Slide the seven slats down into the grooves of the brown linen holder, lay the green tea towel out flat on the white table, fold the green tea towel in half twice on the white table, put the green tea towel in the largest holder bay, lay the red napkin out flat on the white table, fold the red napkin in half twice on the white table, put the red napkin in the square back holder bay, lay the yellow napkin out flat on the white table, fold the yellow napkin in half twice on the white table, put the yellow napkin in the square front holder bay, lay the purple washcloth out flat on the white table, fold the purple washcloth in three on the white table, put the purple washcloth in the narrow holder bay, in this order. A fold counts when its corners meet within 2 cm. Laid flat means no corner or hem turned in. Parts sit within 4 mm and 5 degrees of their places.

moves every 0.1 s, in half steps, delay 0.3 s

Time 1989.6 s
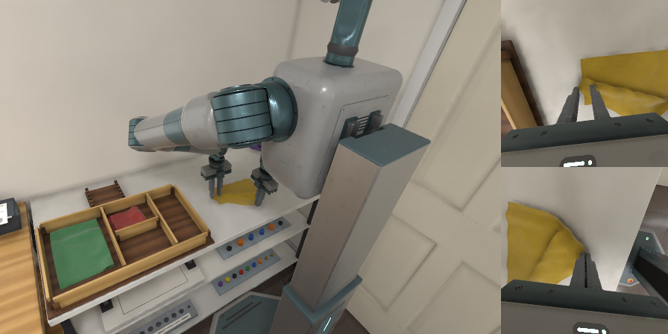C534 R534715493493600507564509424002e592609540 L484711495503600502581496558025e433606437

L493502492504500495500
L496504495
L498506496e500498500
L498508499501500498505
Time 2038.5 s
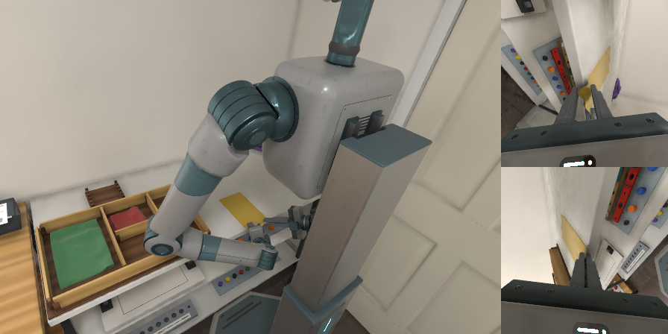C534 R541713465418544537530587461003e628640505 L527715455486546588470413540031e459652381

L502494497500500500497e500500507
L500494497
L498494499
hold
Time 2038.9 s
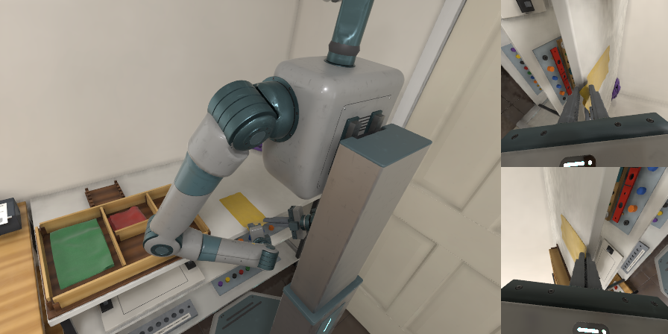C534 R541713465418544537530587461003e628640505 L527714454486546588470414540023e459652381

hold
hold
L501498498500500500503
hold
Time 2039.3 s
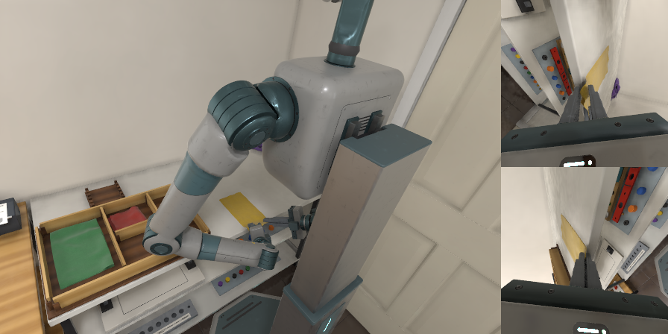C534 R541713465418544537530587461003e628640505 L527714454486546588469414540020e458651382

L500496500500500500493
hold
hold
hold
hold
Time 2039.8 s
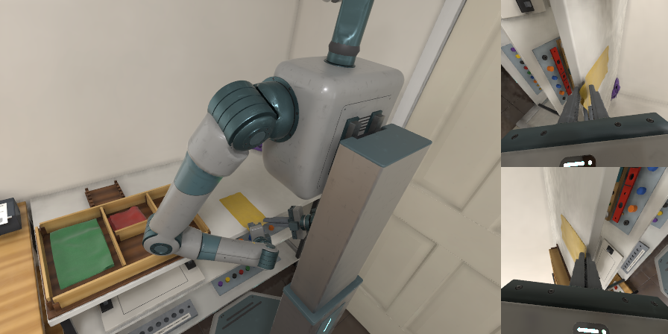C534 R541713465418544537530587461003e628640505 L527713454486546588469414540016e458651382

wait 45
L498498499502500501497
L498498499502500501509
hold
hold
hold
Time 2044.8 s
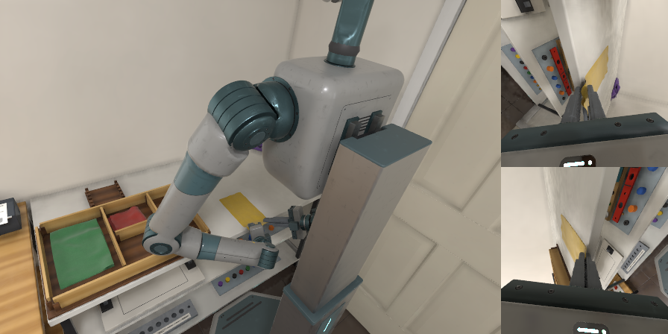C534 R541713465418544537530587461003e628640505 L527713454486545588470414540013e458651382

hold
L501498498
L501498498500500500497
L501496496500498500496
L500496493
hold
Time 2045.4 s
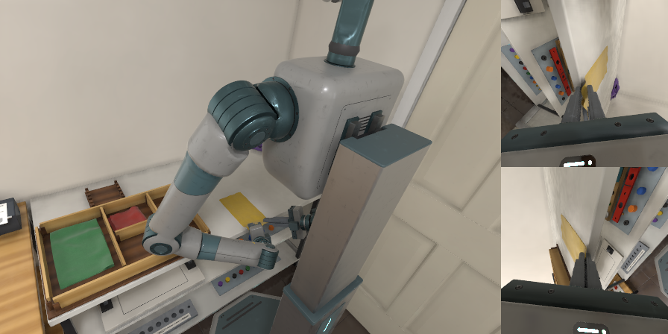C534 R541713465418544537530587461003e628640505 L527713454486545588470413540014e458651382

L500498493501500498497
hold
L502500494500500500497
hold
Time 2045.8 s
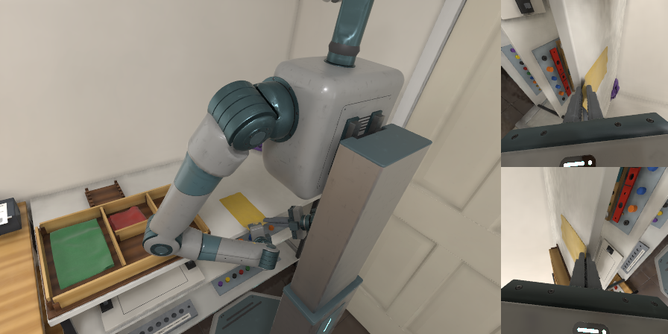C534 R541713465418544537530587461003e628640505 L527713453485545588470413539006e458651381

L502502494
hold
hold
L501500498500500500490
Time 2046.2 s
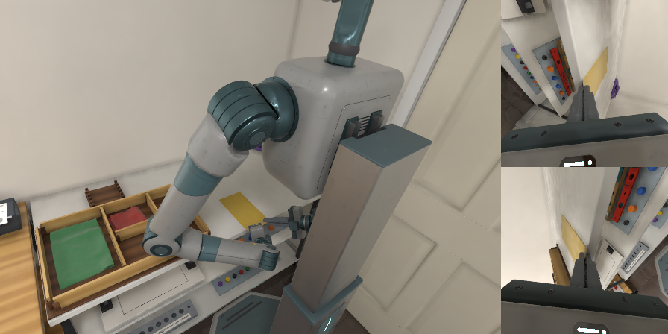C534 R541713465418544537530587461003e628640505 L527713453486545588469413539002e458652381

hold
hold
hold
hold
hold
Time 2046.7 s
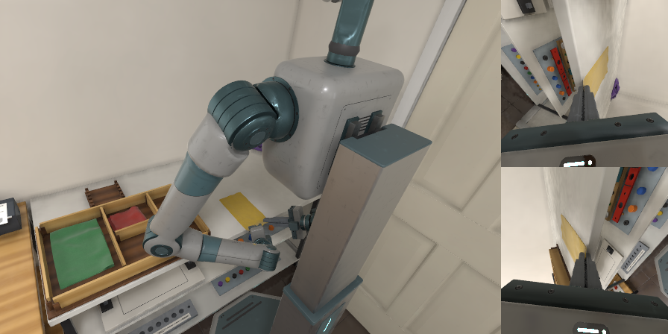C534 R541713465418544537530587461003e628640505 L527713453486545588469413540002e459652380

R500496500497500498500 L500494500498500499500
R500490500494500495500 L500490500495500496500
R497482500490500490500 L497482500490498493500
R496476502485500486500 L497476500486498489500
R494468505484500485500 L497470500483500487500
R495466506481502485500 L498466503481500485500e466480515
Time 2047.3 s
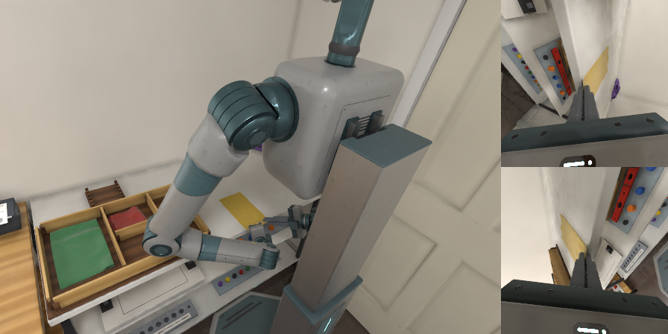C534 R541712465419547536531586459002e628639505 L527712453486547587468414541002e458651381

R491464508481502485500 L495466506481500485500e465480519
R491466508479502484500 L493466510481498485500e465478523
R490466510479500484500 L492466511479498484500e466478522
R490466510479500484500 L490466513478498486500
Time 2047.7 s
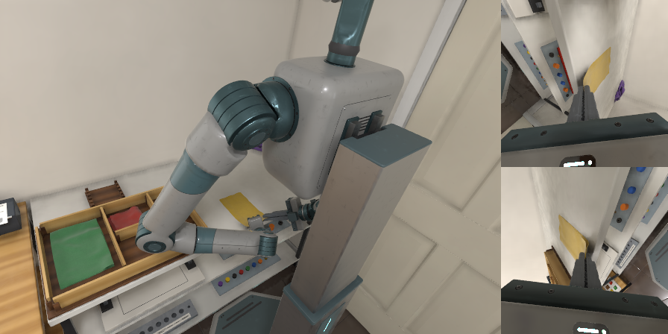C534 R540708466423555532537579452002e630635511 L527708453489555583463421548002e454649381

R489468512479500484500e482464547 L490466513478500486500
R487470513481500483500 L487468513478500486500
R486472515481500483500 L486468515479500484500
R487474517481500483500 L485470516479500484500
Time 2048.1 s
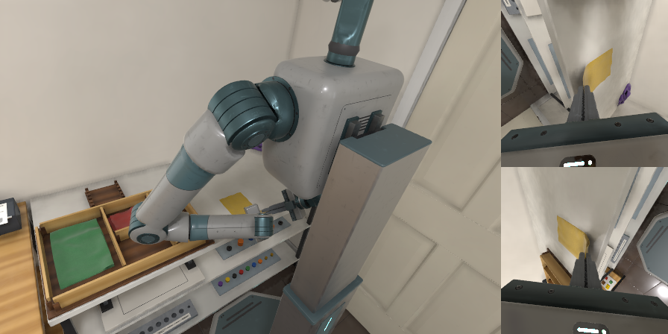C534 R539702469430567525545568442002e629629517 L525702456494567574455432558002e448645385

R487474517479502484500 L485472519478500486500
R485474519479502484500 L485474519478500486500
R484476518479502484500 L484476521478500486500e463460542
R483478519479500481500 L481476521478498486500e461456541
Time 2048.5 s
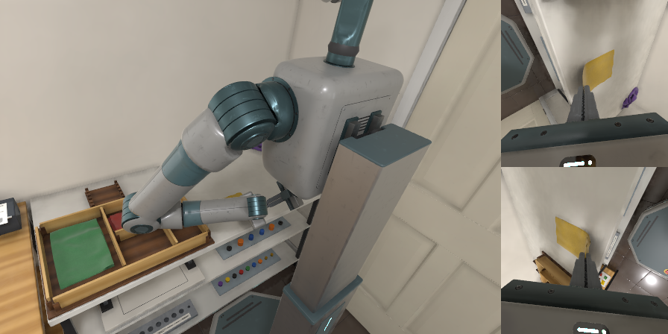C534 R536698472437576516551556435002e625623525 L523697458501576565449444565002e442641389

R481482521479500481500 L480480523477498485500e461452541
R480484523479500481500 L480482523477500485500e461452538
R480486523479500481500 L481486525477500485500e461450538
R480488523479500481500 L479488527478500483500e462450536
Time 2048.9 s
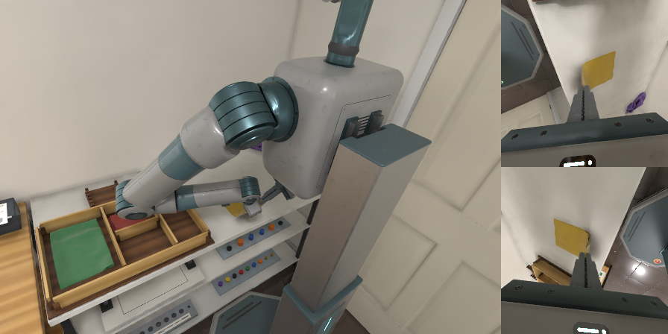C534 R534694475445583507555543428002e621616532 L520693462507583555445457571002e436635396

R482490524478500483500 L479490527477500485500
R481490525478500483500 L478490526477500485500
R481490525478500483500 L478490526477500485500
R481490525479500481500 L479490527478500483500
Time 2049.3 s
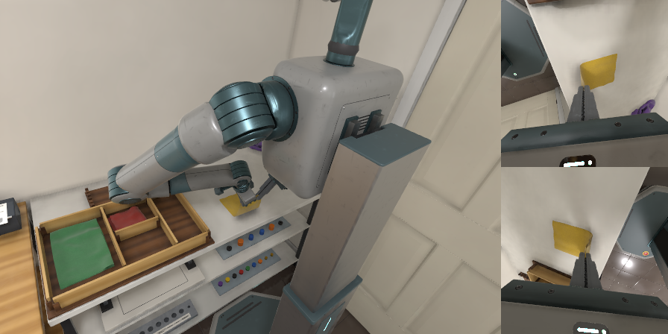C534 R530693479454589497559527424002e615606539 L516691467515589544441472576002e430627402

R480494523481500483500 L479494527479500484500
R479498524481500483500e444438528 L479496527479500484500
R479502524479500484500e443440525 L478502526479500484500
R479504527479500484500 L479504527479500484500
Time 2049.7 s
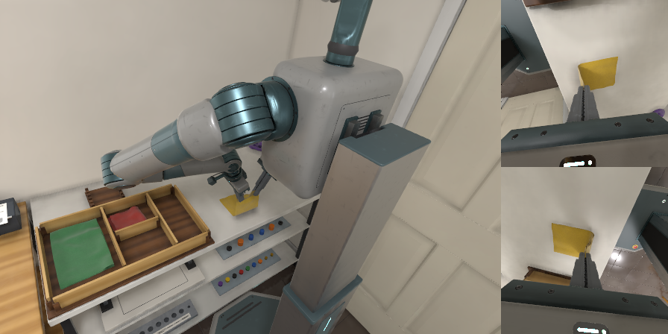C534 R527692484464592485561512421002e609596545 L513690471523592531439488579002e424619407

R481506525481500485500 L479506527481500485500
R479506527481502485500e450462512 L479506527481500485500
R481506525481502485500e461480505 L478508526481500485500
R481508525481500485500e463488502 L481510525481498485500
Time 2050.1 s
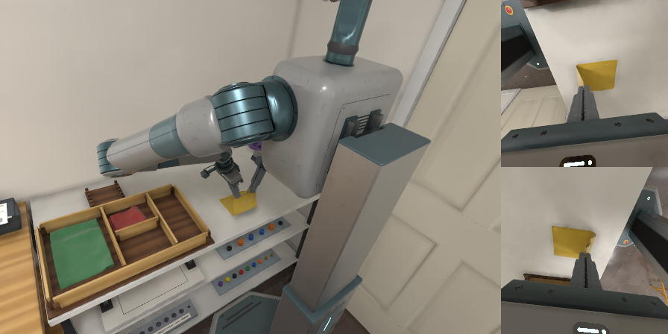C534 R523692488472593474561496421002e600587549 L509691476532593520439504579002e421612411

R482512524481500485500 L481512525481498485500
R480516523481500485500 L479516524481500485500
R481518521481500485500 L480520523481500485500
R483518519481500485500 L482520524481500485500
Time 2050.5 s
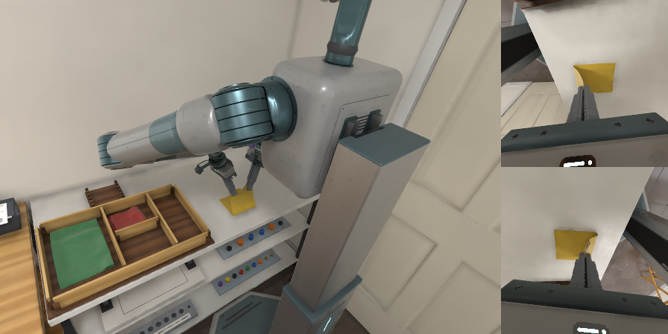C534 R520694492479592465560484422002e593582551 L506692480539592511440516578002e420609415

R483518519481500485500 L483522522483500487500
R485520516481502485500 L484524521483500487500
R486524515483502487500 L487526517483500487500
R489526514484500488500 L485528516483500489500
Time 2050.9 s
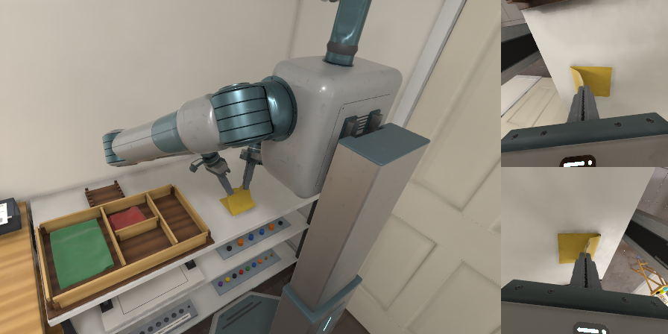C534 R517697497488588454558469425002e588584550 L502696485548588499442532575002e423609419

R489526514484500488500 L488528516484500488500
R490524513486500489500 L489528512486500489500
R493520510489500492500 L493520510489500492500
R494514505492500494500 L492514507491500496500
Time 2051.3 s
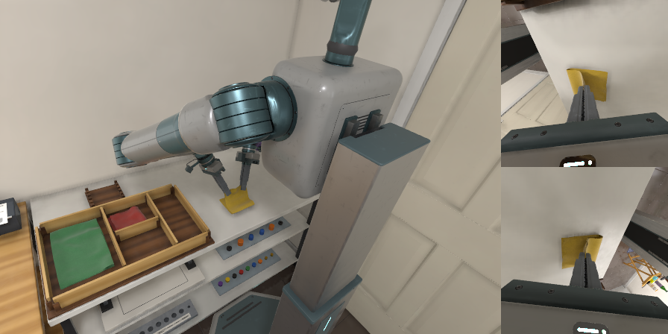C534 R514702500495583445555456429002e584591547 L499701489554583490445544571002e427612423

hold
hold
L501500498
hold
